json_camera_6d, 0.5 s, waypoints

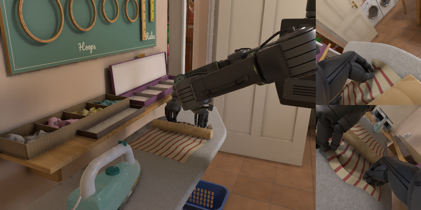R 80 82 1311, -2 96 26, -50 22 -84, 0, tips 12 57 97, 18 38 104, 4 35 101, -10 38 102, -24 40 92. L 204 101 1242, 1 95 30, -50 27 -82, 1, tips 13 -33 104, 18 -46 105, 3 -47 105, -11 -41 103, -23 -42 92. Base. Camera 1366, 0 -95 -30
{"right": {"position": [0.080, 0.082, 1.311], "rotation": [0.864, 0.145, -0.482, -0.504, 0.219, -0.836], "gripper": 0.000, "thumb": [0.012, 0.057, 0.097], "index": [0.018, 0.038, 0.104], "middle": [0.004, 0.035, 0.101], "ring": [-0.010, 0.038, 0.102], "little": [-0.024, 0.040, 0.092]}, "left": {"position": [0.204, 0.101, 1.242], "rotation": [0.865, 0.147, -0.480, -0.502, 0.267, -0.823], "gripper": 0.001, "thumb": [0.013, -0.033, 0.104], "index": [0.018, -0.046, 0.105], "middle": [0.003, -0.047, 0.105], "ring": [-0.011, -0.041, 0.103], "little": [-0.023, -0.042, 0.092]}, "base": [0.000, 0.000, 0.000]}

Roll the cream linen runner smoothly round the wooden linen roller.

{"right": {"position": [0.082, 0.070, 1.310], "rotation": [0.864, 0.144, -0.482, -0.503, 0.224, -0.835], "gripper": 0.000, "thumb": [0.014, 0.045, 0.101], "index": [0.017, 0.039, 0.103], "middle": [0.003, 0.042, 0.103], "ring": [-0.010, 0.046, 0.102], "little": [-0.025, 0.049, 0.093]}, "left": {"position": [0.204, 0.102, 1.242], "rotation": [0.865, 0.147, -0.480, -0.502, 0.266, -0.823], "gripper": 0.002, "thumb": [0.013, -0.033, 0.104], "index": [0.017, -0.046, 0.104], "middle": [0.003, -0.047, 0.104], "ring": [-0.010, -0.041, 0.103], "little": [-0.023, -0.042, 0.092]}, "base": [0.000, 0.000, 0.000]}
